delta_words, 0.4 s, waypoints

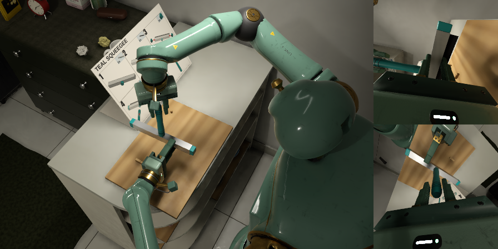R -103 807 616, -1 100 -1, -96 -1 -28, 30. L -72 945 580, 48 0 88, 0 100 0, 25. Base. Camera 1090, -2 82 57, 100 2 0

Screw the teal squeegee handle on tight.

R left 1 up 1 ccw 36 L up 1 tipaway 0 close 25 B500500500
